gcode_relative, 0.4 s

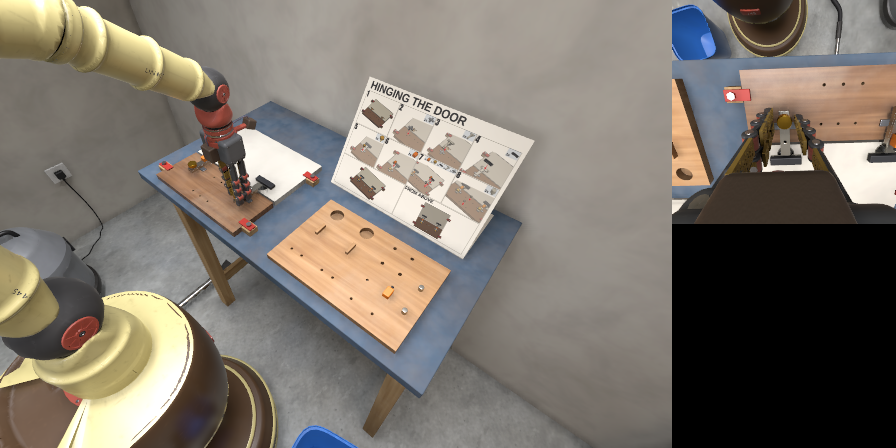R 459 98 41, 0 0 -100, -1 100 0, 34. Base. Camera 127 -486 642, 52 40 -76, 63 -78 2

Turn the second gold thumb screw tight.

G91 G1 X-0.3 Y0.4 Z-0.1 A0.0 B0.0 C0.0 S0.0
